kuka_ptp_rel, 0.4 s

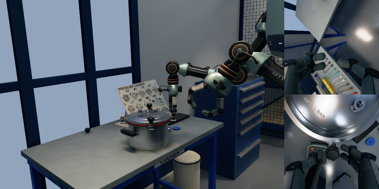R joints 28 -7 76 -7 -104 80, 562 -187 188, 0 -1 -100, 21 -98 1, 41, tips 0 -29 145, 12 29 147, -12 29 147. L joints -12 28 141 19 -90 22, 437 282 319, 58 0 -81, -81 0 -58, 25, tips 0 22 130, 12 -20 131, -12 -20 130. Torso joints 943. Base. Camera 438 1131 556, 21 -96 -20, -98 -21 -4

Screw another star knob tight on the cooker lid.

R: PTP_REL {A1 -0.24, A2 0.14, A3 0.38, A4 0.24, A5 -0.08, A6 -47.75}
R: GRIP(41.3)
